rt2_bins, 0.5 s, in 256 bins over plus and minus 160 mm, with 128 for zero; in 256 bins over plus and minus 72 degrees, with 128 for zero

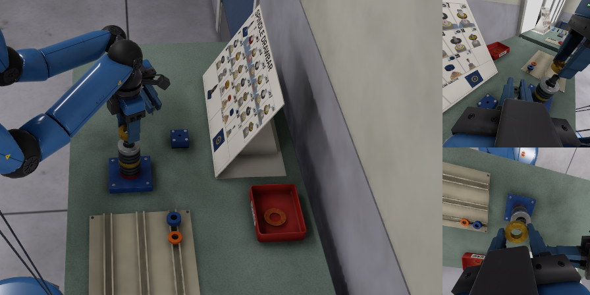R 452 147 1045, 0 0 -100, -38 92 0, 47. L 518 259 1019, 43 -83 -34, -89 -46 0, 14. Base. Camera 451 -1014 2175, 14 69 -71, 99 -13 6

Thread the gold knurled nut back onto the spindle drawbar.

0 127 137 118 128 128 145 153 128 128 128 128 128 128 254 128 128 128
